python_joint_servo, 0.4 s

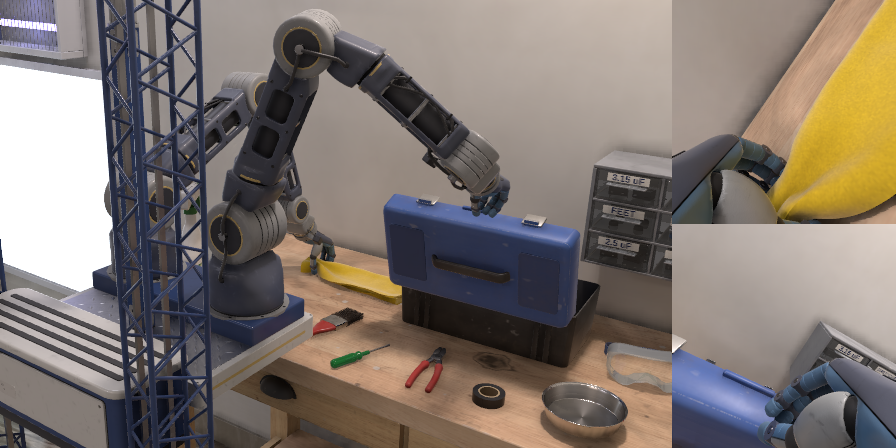R joints 88 15 18 115 65 57 -92, 486 -471 1234, 33 30 -89, 93 -25 27, 4, tips 12 31 105, 18 48 105, 3 47 105, -10 48 102. L joints -2 55 4 109 2 -22 -7, 745 67 894, 1 0 -100, -99 13 -1, 37, tips 13 -11 104, 18 -62 105, 3 -60 105, -10 -56 102. Torso joints 663. Camera -810 -1004 1671, 79 52 -33, 56 -83 3
right.servo_j([1.536, 0.262, 0.321, 2.006, 1.136, 0.999, -1.613])
right.gripper.move(0.004)
right.move_thumb(0.012, 0.031, 0.105)
right.move_index(0.018, 0.048, 0.105)
right.move_middle(0.003, 0.047, 0.105)
right.move_ring(-0.010, 0.048, 0.102)
left.servo_j([-0.034, 0.964, 0.074, 1.899, 0.041, -0.375, -0.122])
left.gripper.move(0.037)
left.move_thumb(0.013, -0.011, 0.104)
left.move_index(0.018, -0.062, 0.105)
left.move_middle(0.003, -0.060, 0.105)
left.move_ring(-0.010, -0.056, 0.102)
torso.move(0.663)

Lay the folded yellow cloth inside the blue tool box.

right.move_index(0.017, 0.048, 0.105)
left.servo_j([-0.041, 0.955, 0.071, 1.903, 0.048, -0.361, -0.121])
left.gripper.move(0.030)
left.move_thumb(0.013, -0.012, 0.104)
left.move_index(0.018, -0.055, 0.105)
left.move_middle(0.003, -0.053, 0.105)
left.move_ring(-0.010, -0.049, 0.102)
